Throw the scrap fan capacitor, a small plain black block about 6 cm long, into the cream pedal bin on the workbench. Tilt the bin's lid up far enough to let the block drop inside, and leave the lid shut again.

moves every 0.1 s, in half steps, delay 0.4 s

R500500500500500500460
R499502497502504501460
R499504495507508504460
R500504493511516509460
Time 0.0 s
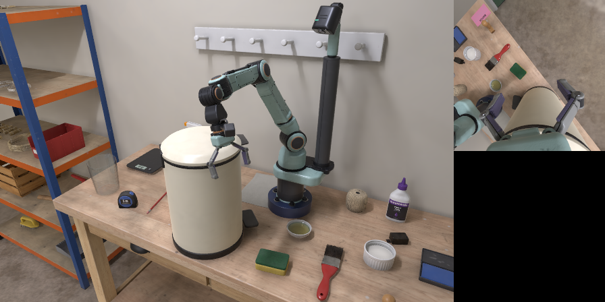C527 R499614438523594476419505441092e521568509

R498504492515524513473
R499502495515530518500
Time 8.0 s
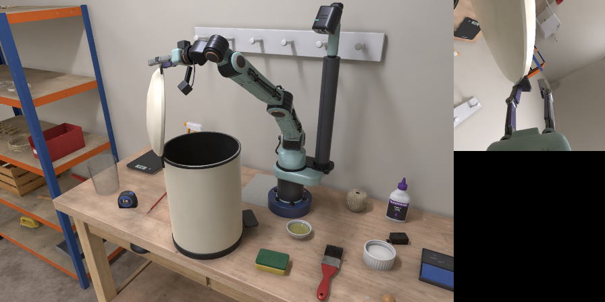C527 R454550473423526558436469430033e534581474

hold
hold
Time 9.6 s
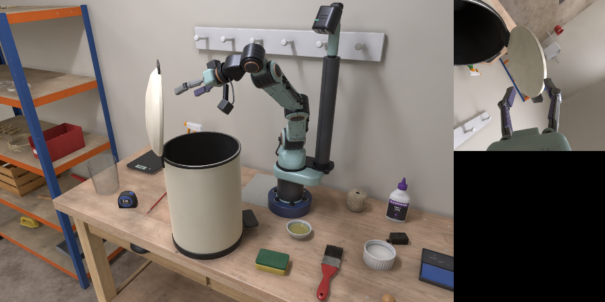C527 R478567448426550544437469428054e547583469

R588586435479488472500
R590584439479486472500
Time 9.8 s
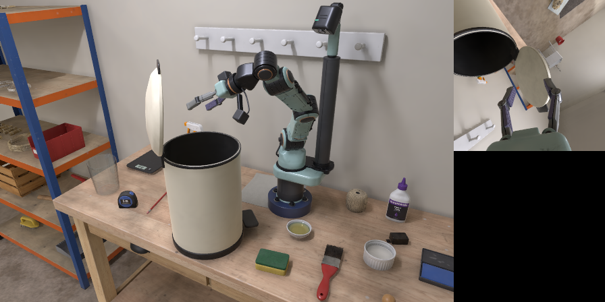C527 R484572444427556540437470428054e550583468

R592584440479486472500
R595584443480486470500e532478528
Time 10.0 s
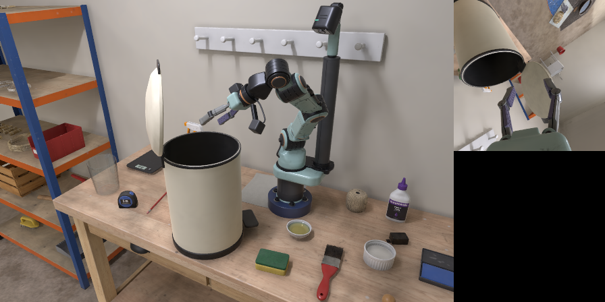C527 R491580438431564533438470428054e556584468

R595586446480486470500
R597586447480484470500
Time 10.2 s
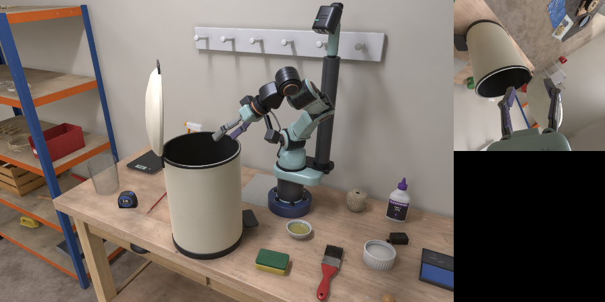C527 R499588432435571526438471427054e560583469

R598584450479484472500
R600582454480484470500
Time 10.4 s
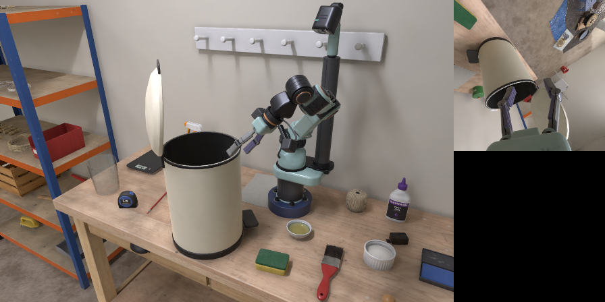C527 R507595427440578519439471426054e564582470

R602582459482484471500
R605582461482482471500
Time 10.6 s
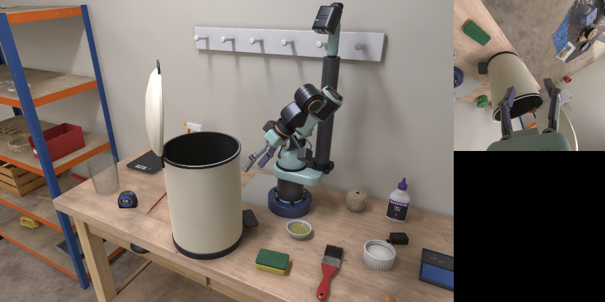C527 R515603422447584512439472425054e567580473

R609580466480480470500
R612578470480480470500
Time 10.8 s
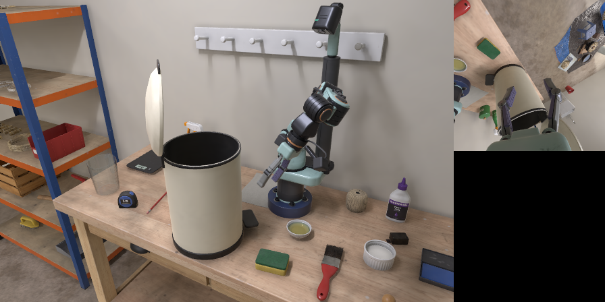C527 R524610418454589504441473424054e567578475

R615576476478480469500
R617576481480478470500
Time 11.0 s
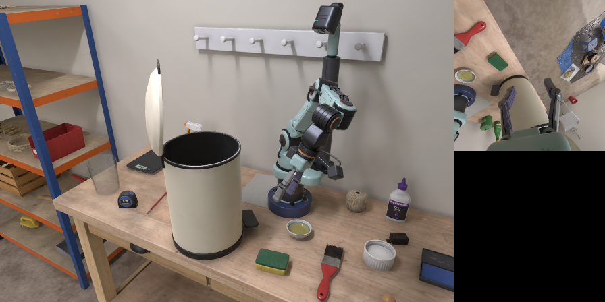C527 R532618414462592497442474423054e565575478

R619576490481478468500
R619574497483478469500
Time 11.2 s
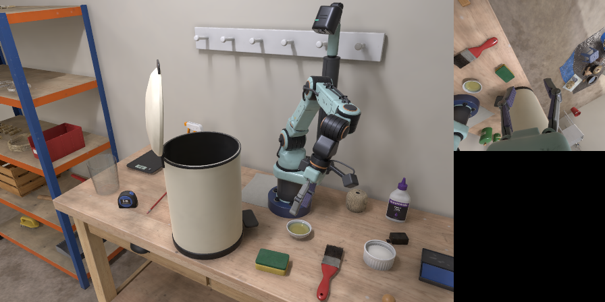C527 R541625411470595490444474421054e562573480

R619572506483478469500e490498501
R619570517485478470500
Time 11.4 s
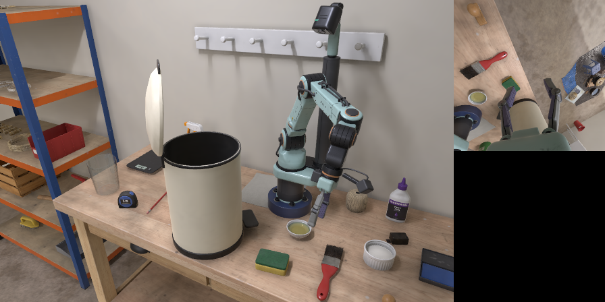C527 R551631409479596483447474420054e558572482

R620568527486476471500
R619564538487476474500
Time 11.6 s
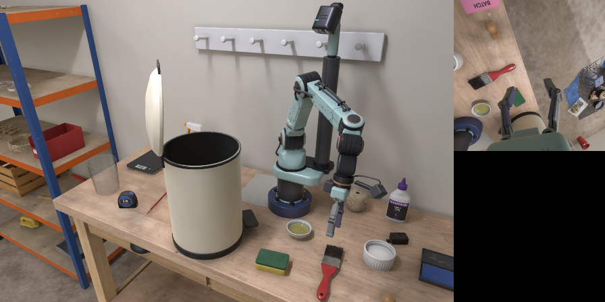C527 R561638408489596476450474418054e555571482

R616560548489476475500
R610556561491476479500
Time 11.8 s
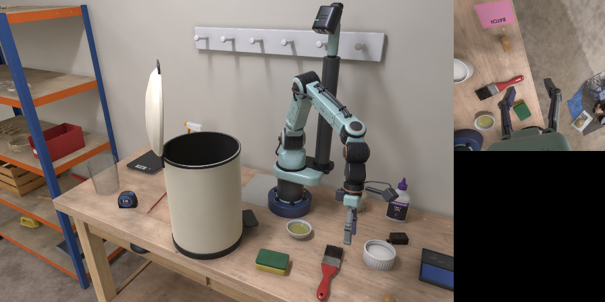C527 R572644408498596471453474416054e554571482

R606552572493476480500
R599546584496476484500
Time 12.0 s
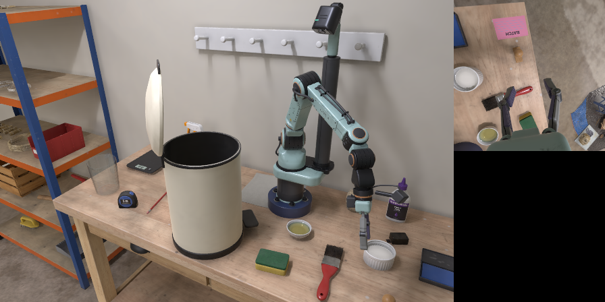C527 R582650411508594467457474414054e554571482

R593540592498478487500
R585538601500478491500
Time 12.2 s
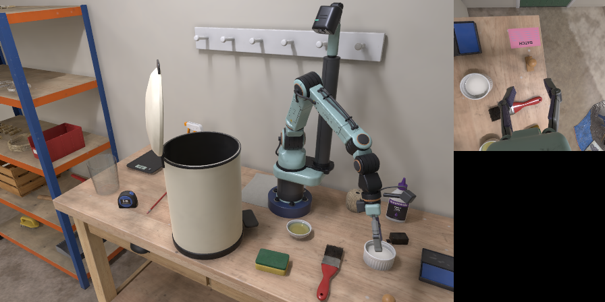C527 R592655415517592465461473412054e555572481

R576536608504480493500
R568534615506480497500
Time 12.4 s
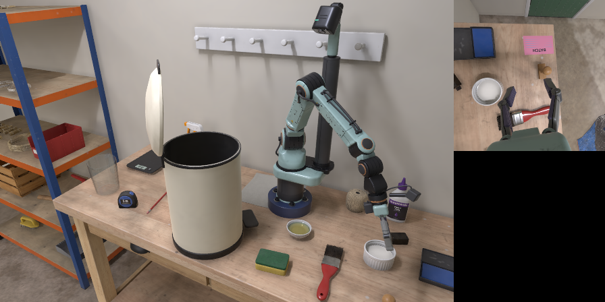C527 R602660421525590464466474410054e556572481

R560536617507480500500
R552540619509480505500
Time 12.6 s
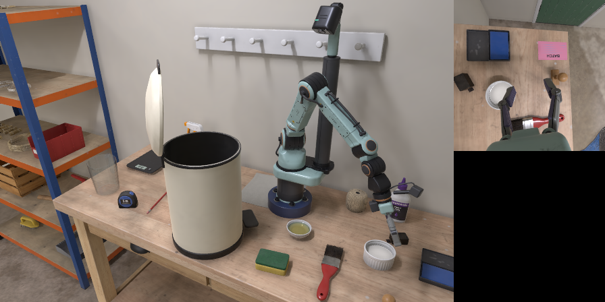C527 R610663430530589466471474408054e558572481

R545546618509482508500
R538554607511484509500
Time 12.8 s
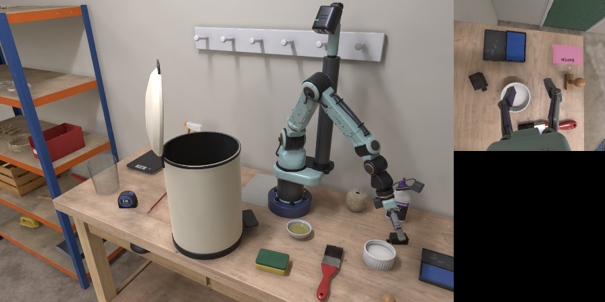C527 R616666439534589469477476406054e560572481

R533560588510488510500
R526560559507492508500
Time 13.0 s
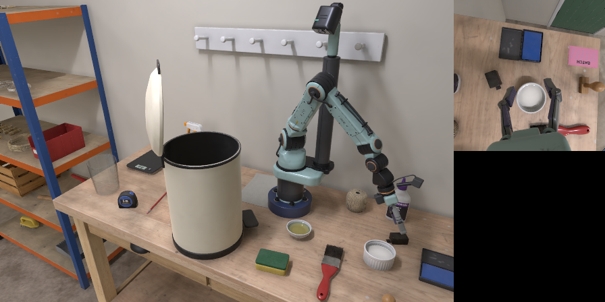C527 R622669449536589473483478404054e563572481

R519552532504496505500
R512534511
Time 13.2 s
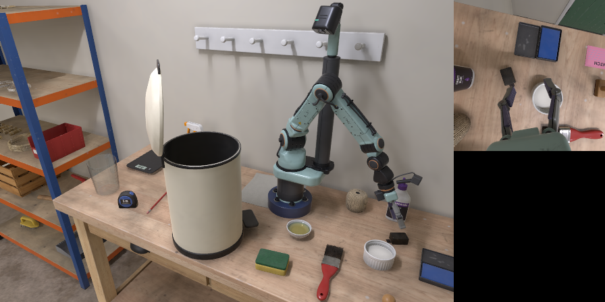C527 R626674460535591477488480403054e568573481

hold
R503506499
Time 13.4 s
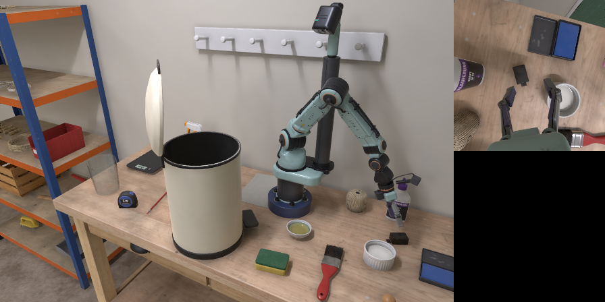C527 R628679467533593481492483402054e573576480

hold
hold
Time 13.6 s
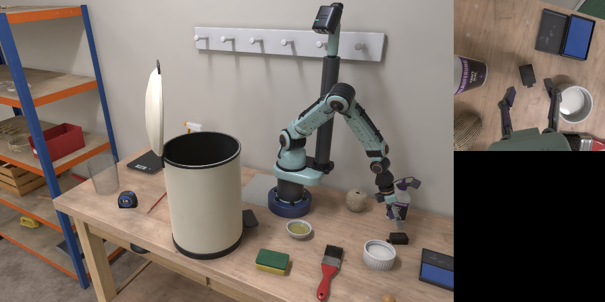C527 R630683470532593482494484402054e577580477

R505518499
R512536495
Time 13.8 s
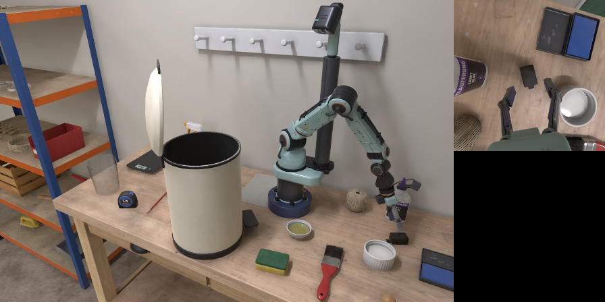C527 R630685470532593483494484402054e578581476

R516552493500502500500
R518556492
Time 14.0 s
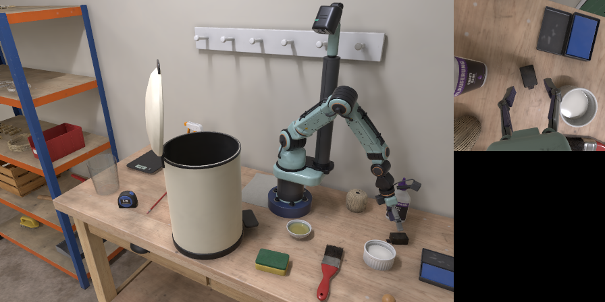C527 R630685470532593483494484402054e578582476

R516550493
R513540494
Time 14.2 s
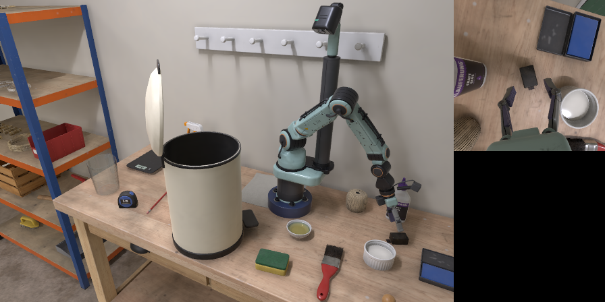C527 R631686470532593483494484402054e579582476

hold
R504510498
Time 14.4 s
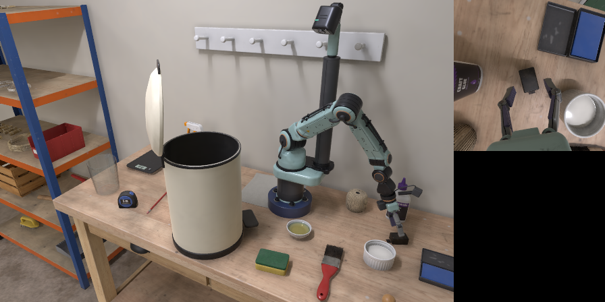C527 R633691469532593483493484402054e581586473

hold
hold
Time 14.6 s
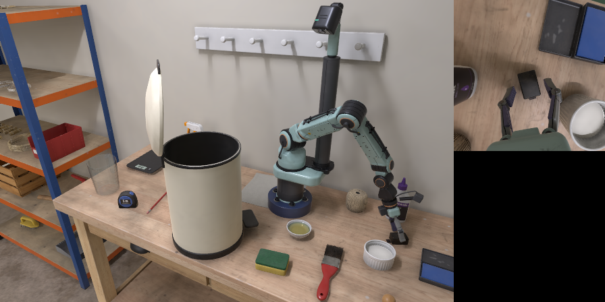C527 R634696468532593482493484402054e584590471

hold
R500500500500500500461
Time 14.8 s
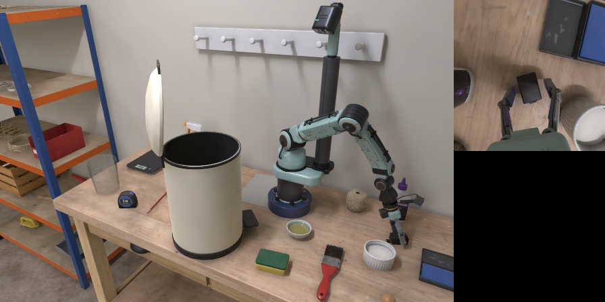C527 R635697468532593482493484402054e585593470

hold
hold
hold
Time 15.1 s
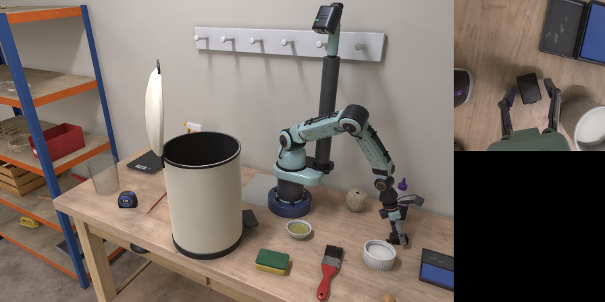C527 R635698468532593482493484402054e585593470

hold
hold
R500498500
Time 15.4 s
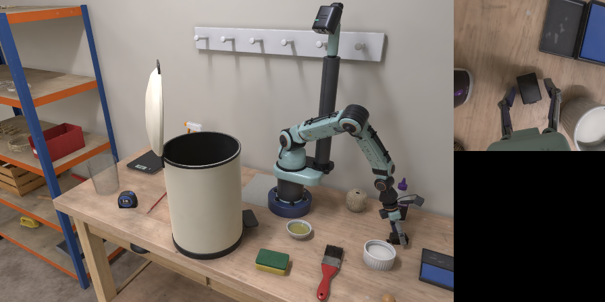C527 R635698468532593482493484402053e585593470

R499480502
R499458502
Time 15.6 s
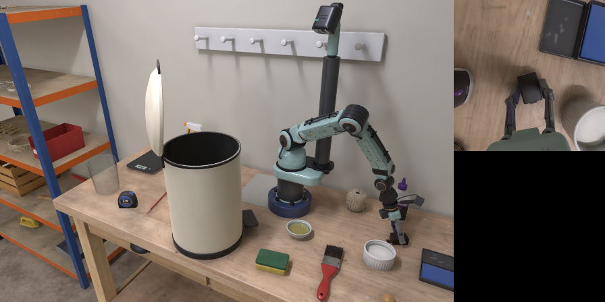C527 R635697468532593482493484402035e585593470

R496430502
R494410503
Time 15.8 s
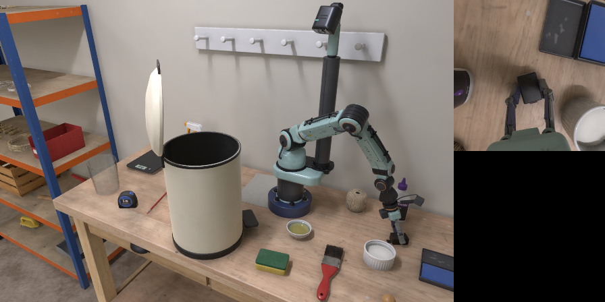C527 R635697468532593482493484402035e585593470

R491410504
R490422506
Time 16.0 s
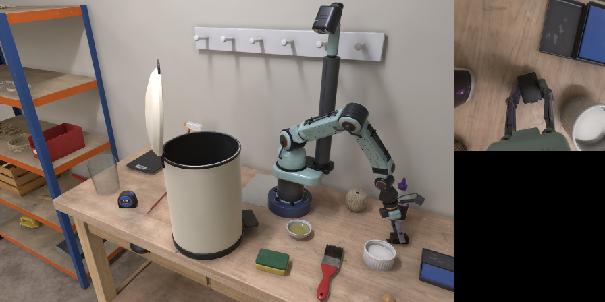C527 R635696468532593482493484402034e585592470

R493450505
hold
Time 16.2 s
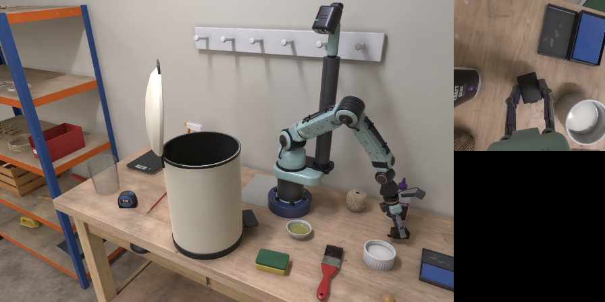C527 R634689468532593482493484402034e583588472

hold
hold
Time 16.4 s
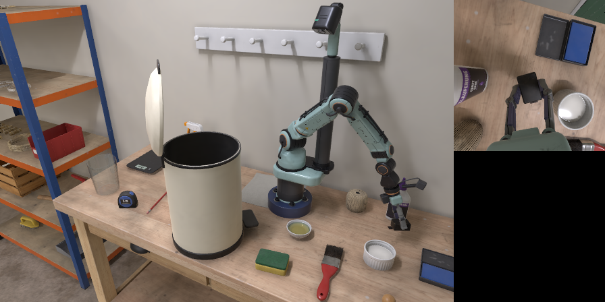C527 R633681468532593482493484402034e579581477

hold
R497480494502500501500
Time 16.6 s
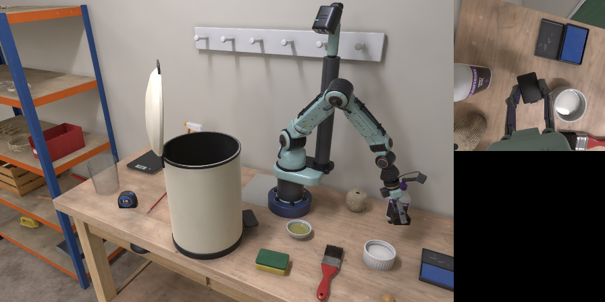C527 R633677469532593482493484402034e576577480

R491460483502500504500
R477438464508502507500
R459428447511502509500
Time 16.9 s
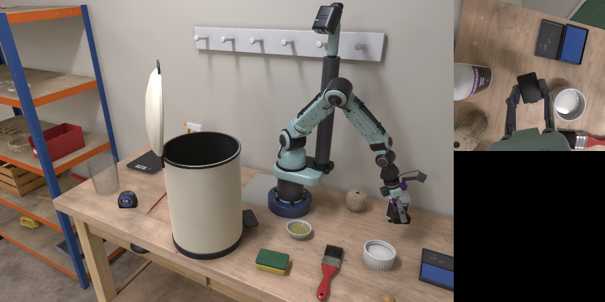C527 R633677469532593482493484402034e576577480

R443422431515504511500
R430420425516506512500
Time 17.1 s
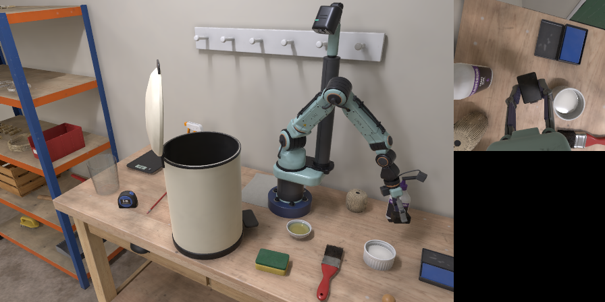C527 R632675469532593483493484401034e575576481

R422422423517506514500
R415424426517506514500
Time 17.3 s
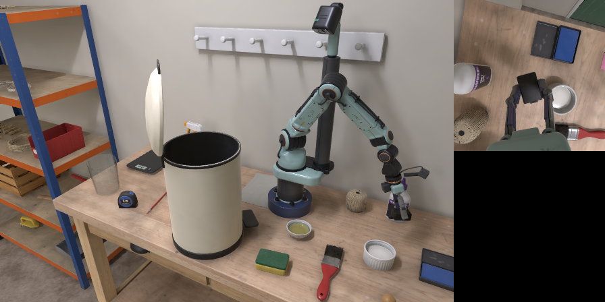C527 R630669465529594485493486401034e572574483

R409428430517508514500
R403428435516508516500
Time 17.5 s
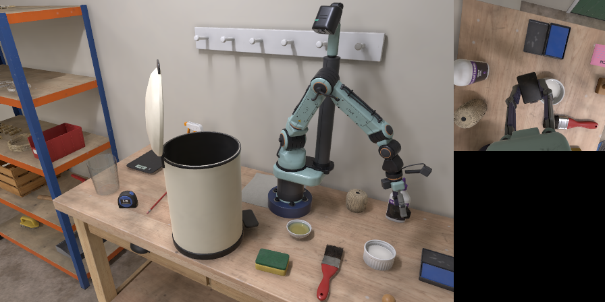C527 R625663459526596489492491401034e567570486

R399430442514510515500
R395430449513510514500
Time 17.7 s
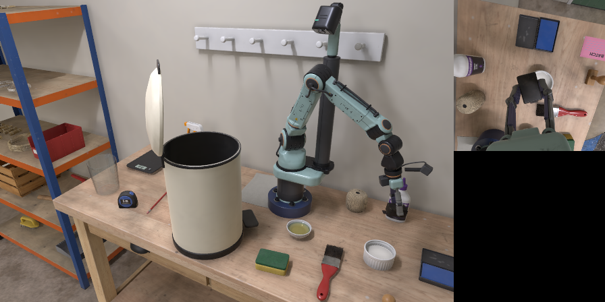C527 R618656452522597493490495401034e563568488

R390432455513510514500
R387434461510510515500
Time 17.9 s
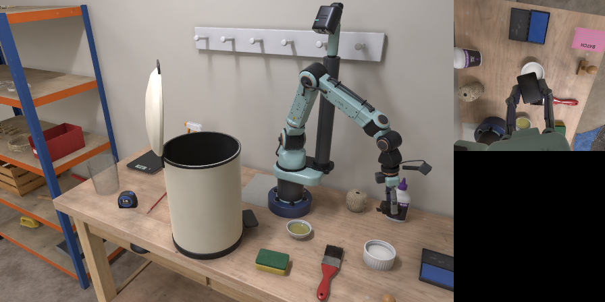C527 R610649446518598498488500401034e560567489

R384434468510512515500
R382436476507512516500
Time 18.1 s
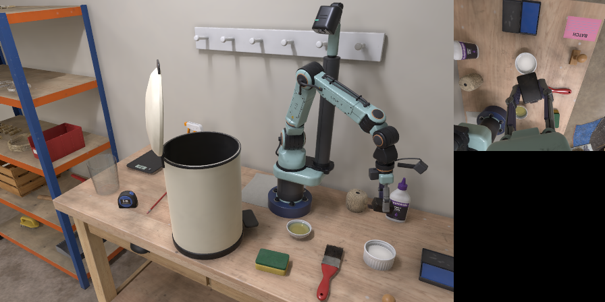C527 R601643441513599501485503401034e557567490

R381436487505512515500
R379438493504512514500
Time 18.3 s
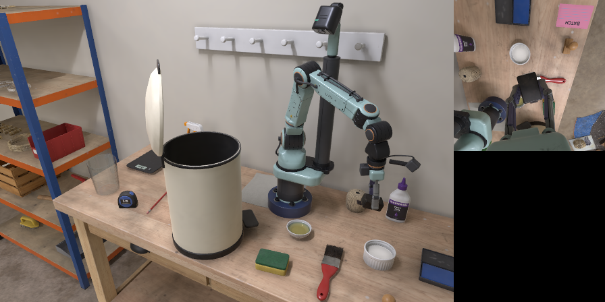C527 R591637437509599505482506402034e556566491

R379440502504512514500
R378444508504512514500
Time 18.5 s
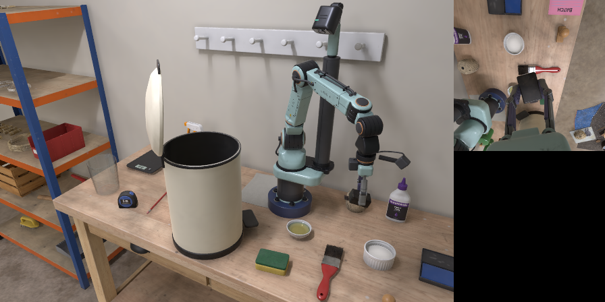C527 R581631435505600507478508403034e555566492

R375446516501512514500
R376448524499512513500
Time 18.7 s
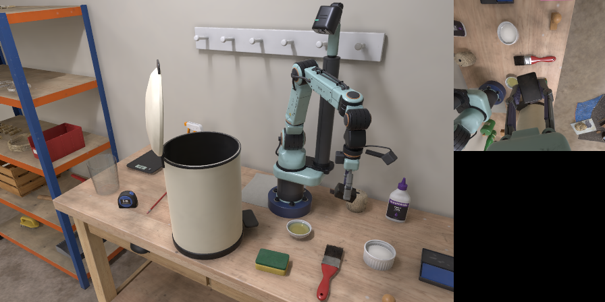C527 R571626434502600509474509404034e555565493

R376450531498512512500
R377454538498512512500
